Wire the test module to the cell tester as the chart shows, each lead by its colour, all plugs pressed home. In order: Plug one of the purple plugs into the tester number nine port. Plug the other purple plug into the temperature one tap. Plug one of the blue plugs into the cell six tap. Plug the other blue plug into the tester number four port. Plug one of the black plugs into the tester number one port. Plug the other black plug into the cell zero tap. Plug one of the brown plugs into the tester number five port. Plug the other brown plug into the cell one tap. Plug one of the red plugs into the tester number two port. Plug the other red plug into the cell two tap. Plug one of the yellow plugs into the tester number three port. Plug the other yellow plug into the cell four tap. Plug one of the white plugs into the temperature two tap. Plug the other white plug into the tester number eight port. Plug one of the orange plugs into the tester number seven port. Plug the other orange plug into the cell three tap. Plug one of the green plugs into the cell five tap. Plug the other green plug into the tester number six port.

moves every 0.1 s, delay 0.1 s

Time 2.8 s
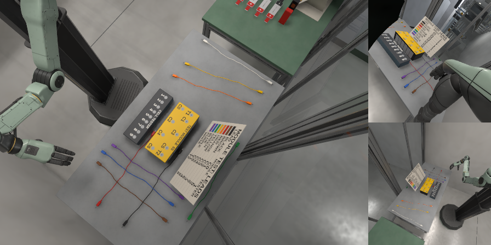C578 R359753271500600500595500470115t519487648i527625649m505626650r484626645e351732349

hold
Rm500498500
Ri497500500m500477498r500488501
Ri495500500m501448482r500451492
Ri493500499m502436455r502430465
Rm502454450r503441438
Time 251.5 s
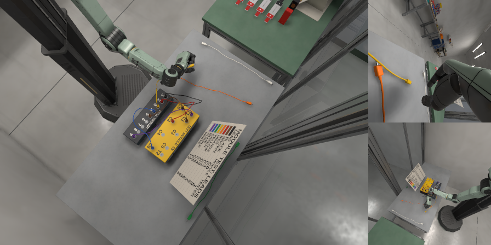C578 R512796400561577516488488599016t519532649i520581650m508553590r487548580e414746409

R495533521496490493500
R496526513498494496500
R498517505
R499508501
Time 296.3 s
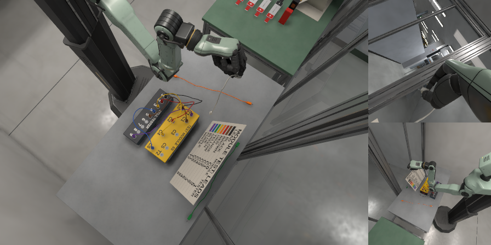C578 R541671326548570446582443499000t525543646i522570648m508553577r486551568e478731361

R454498473501505501500
R455498473501504501500
R455498474500504501500
R455497474500504501500
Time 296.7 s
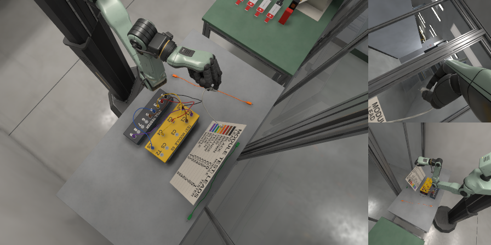C578 R518670313544570443582443493000t525543646i522570648m508553577r486551568e461731347

R455497474501504501500
R454497473501504502500
R461498478500504502500
R480499489
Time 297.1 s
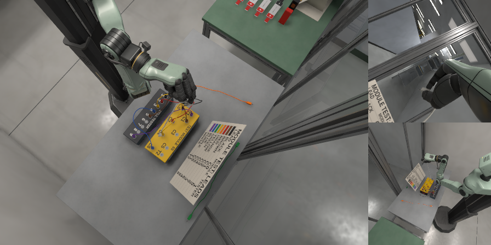C578 R497669301539571441582445488000t525543646i522570648m508553577r486551568e445728338

hold
hold
hold
hold
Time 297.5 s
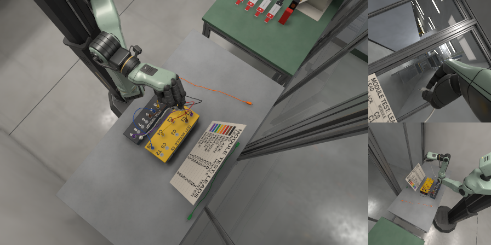C578 R495669299538571440582445487000t525543646i522570648m508553577r486551568e444728337

R479498488501502501500
R460497476501503501500
R452497472500503501500
R452497473500503502500
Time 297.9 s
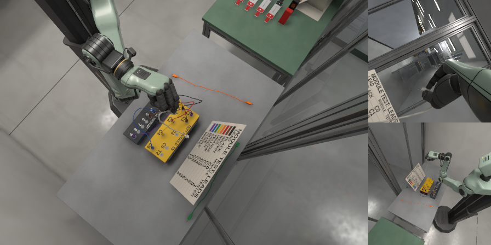C578 R486668294535572440583446484000t525544646i522570648m508553577r486551568e437727335

R454498474501503502500
R456498474501504502500
R456497474500504503500
R455497474500503503500
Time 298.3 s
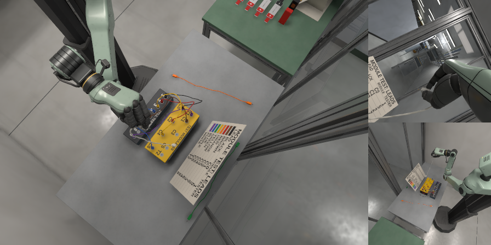C578 R465667282531573439583448480000t525544646i522570648m508553577r486551568e420724331

R454497474500503503500
R454497474500503503500
R455498474500503503500
R456497474500503503500
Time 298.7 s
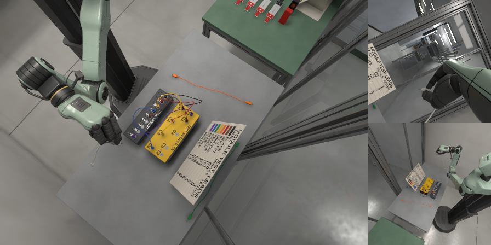C578 R442666268524575438585453476000t525544646i522570648m508553577r486551568e402717329

R456497474500503504500
R455497474500503504500
R455497474500503503500
R455497474500503503500
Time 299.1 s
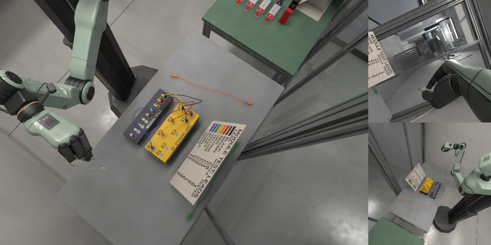C578 R422665256518576438586457472000t525544646i522570648m508553577r486551568e391710328

R455501474500503504500
R456505474500503504500
R458513475500503504500
R461521477500502504500
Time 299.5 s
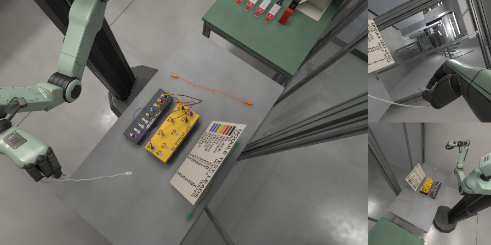C578 R402666244512578438587462469000t525544646i522570648m508553577r486551568e382703328

R467532480500502505500
R473540484500502505500
R481547489500502504500
R489550493499502504500
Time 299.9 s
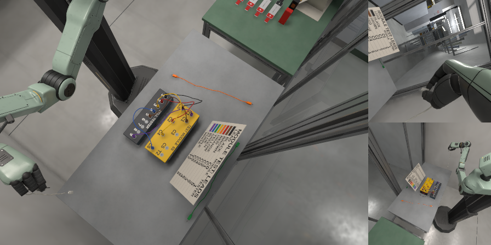C578 R388679236507579439589467467000t525544646i522570648m508553577r486551568e379705330

R495552496500502504500
R500552499500502504500
R501553500500502505500
R502553501500501505500
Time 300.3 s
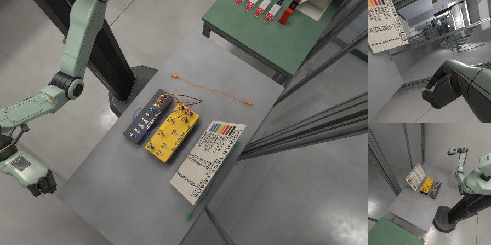C578 R385705234500579438589473464000t525544646i522570648m508553577r486551568e383722337

R504552502500501504500
R507552504501501504500
R514550506501501504500
R520548508500501504500
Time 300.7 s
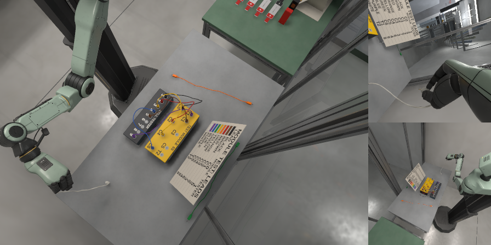C578 R386726234494579439590478463000t525544646i522570648m508553577r486551568e387733343

R527545512500501504500
R532539514500501503500
R537533516500501503500
R541529518501500504500
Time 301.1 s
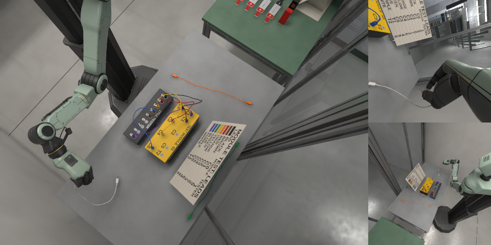C578 R397746239489578439591483462000t525544646i522570648m508553577r486551568e397747353

R544523519501500504500
R547517520500500503500
R548514521500500503500
R548513521500500503500
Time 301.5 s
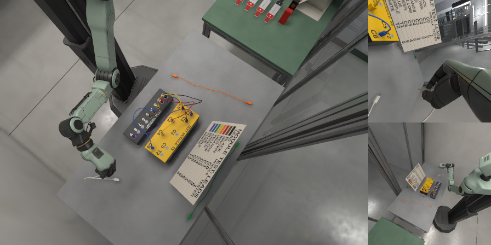C578 R416757248484578439591488461000t525544646i522570648m508553577r486551568e409757363

R548513521500500503500
R547513520501500503500
R547513520501500503500
R548514521500500502500
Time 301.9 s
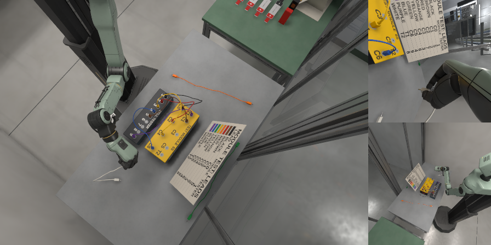C578 R437762257480577440592493461000t525544646i522570648m508553577r486551568e419763373

R547515521500500502500
R546517520500500503500
R545520519
R541525518500499502500
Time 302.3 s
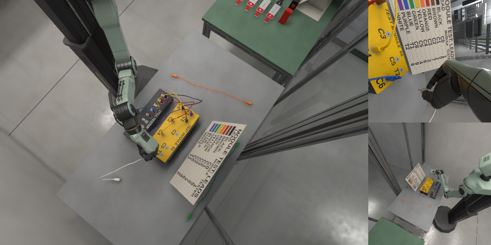C578 R461770268476576440592498460000t525544646i522570648m508553577r486551568e428767384

R530528513
R519529509500500501500
R508523504
R502515501
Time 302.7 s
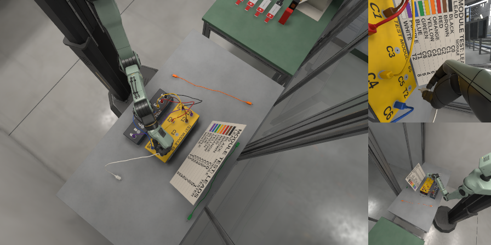C578 R472781273474576440592500460000t525544646i522570648m508553577r486551568e430769389

R500507500
hold
hold
hold
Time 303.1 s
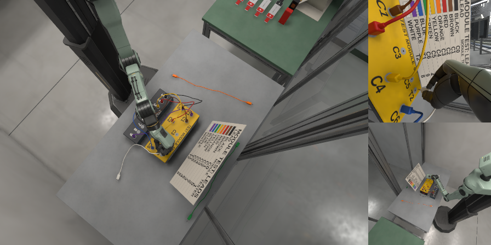C578 R473785273474576440592500460000t525544646i522570648m508553577r486551568e429769391

hold
hold
hold
R500502499501500501500
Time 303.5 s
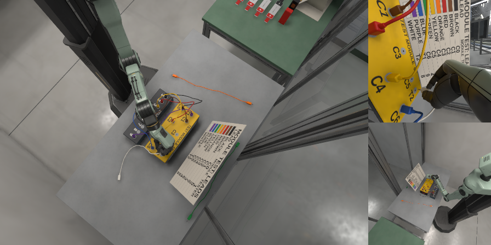C578 R473785273474576440592500460000t525544646i522570648m508553577r486551568e429769391

R499504498501500502500
R499504497501500503500
R499503497
R500501499500500501500
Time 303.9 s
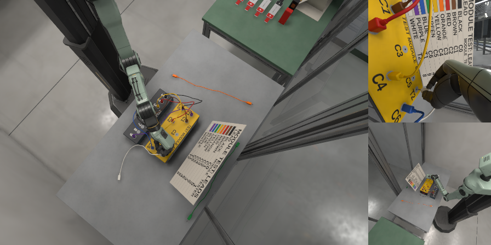C578 R472787272472576441592503460000t525544646i522570648m508553577r486551568e430769390

hold
hold
hold
hold
R499501500501500500500
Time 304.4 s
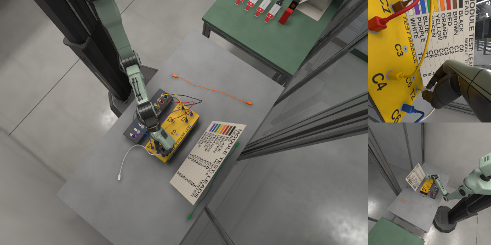C578 R472787272471575441592504460000t525544646i522570648m508553577r486551568e430769389

R499501500502500499500
R500501500
R500502501
R500504501
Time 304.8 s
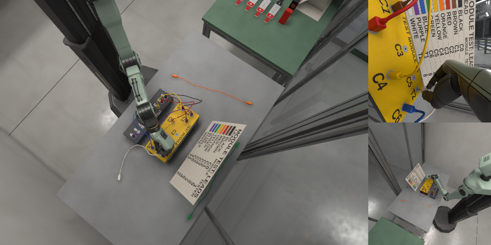C578 R472788272472577442592504460000t525544646i522570648m508553577r486551568e430768389

R500505500
R500505500
R501505500
hold
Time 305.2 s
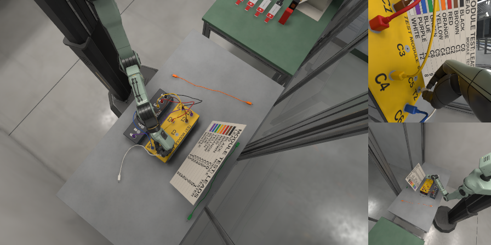C578 R472789272472577442592504460000t525544646i522570648m508553577r486551568e430769389

hold
hold
R499507499
R498511500
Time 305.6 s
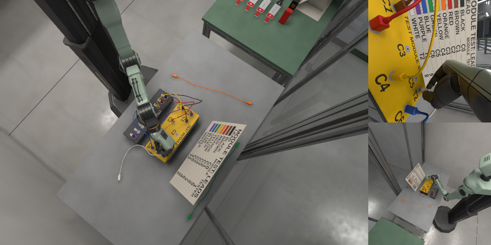C578 R472790272472577442592504460000t524544646i522570648m508553577r486551568e430769390

R498509500
hold
hold
R498510499
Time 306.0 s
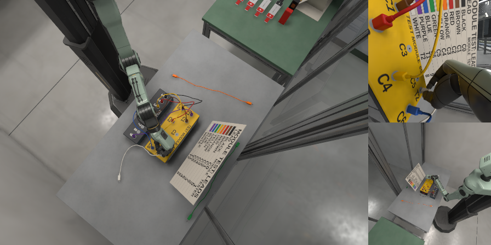C578 R472791272472576442592503460000t524544646i522570648m508553577r486551568e429769390

R497513499
R496515499
R496516499
R496514499
